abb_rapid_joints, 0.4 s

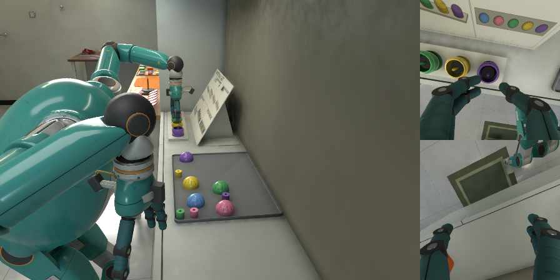R joints -28 81 82 124 -73 115 135, 250 -480 168, 0 0 -100, 36 93 0, 126, tips 0 -75 146, 12 74 147, -12 74 147. L joints 98 122 -72 127 -73 82 -54, 348 424 104, 1 2 -100, 11 -99 -2, 31, tips 0 24 145, 12 -23 147, -12 -23 146. Torso joints 393. Base. Camera 301 -908 543, 14 91 -38, 99 -14 2
T_ROB_R: MoveAbsJ [-28.4,80.8,82.0,123.8,-72.5,115.2,135.0], vmax, fine, tool0;
T_ROB_R: g_MoveTo 126.1;
T_ROB_R: Set_thumb [0.0,-74.9,145.6];
T_ROB_R: Set_index [11.5,73.7,146.7];
T_ROB_R: Set_middle [-11.5,73.7,146.7];
T_ROB_L: MoveAbsJ [98.3,121.8,-72.0,127.2,-73.0,81.9,-54.2], vmax, fine, tool0;
T_ROB_L: g_MoveTo 30.6;
T_ROB_L: Set_thumb [0.0,24.5,145.4];
T_ROB_L: Set_index [11.5,-23.4,146.5];
T_ROB_L: Set_middle [-11.5,-23.2,146.3];
Set_torso [393.5];
Set_base [0.0,0.0,0.0];

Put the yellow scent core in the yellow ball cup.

T_ROB_R: Set_index [11.5,73.6,146.8];
T_ROB_R: Set_middle [-11.5,73.6,146.8];
T_ROB_L: MoveAbsJ [99.9,110.0,-64.4,136.6,-72.2,84.8,-38.1], vmax, fine, tool0;
T_ROB_L: g_MoveTo 30.8;
T_ROB_L: Set_thumb [0.0,24.1,145.3];
T_ROB_L: Set_index [11.5,-24.0,146.5];
T_ROB_L: Set_middle [-11.5,-23.3,146.2];
Set_base [0.0,0.1,0.0];
